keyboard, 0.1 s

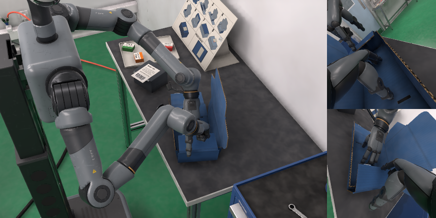R 102 1165 990, 9 99 -12, 54 5 84, 72, tips 17 -13 122, 29 107 123, 6 44 75, -13 40 67. L 79 1254 1146, 1 100 -3, -7 3 100, 96, tips 17 11 122, 29 -105 124, 6 -107 125, -18 -107 121. Base. Camera 1271, -1 70 71, 100 2 0

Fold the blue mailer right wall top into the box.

R> d4 r1 s1 q4 l1
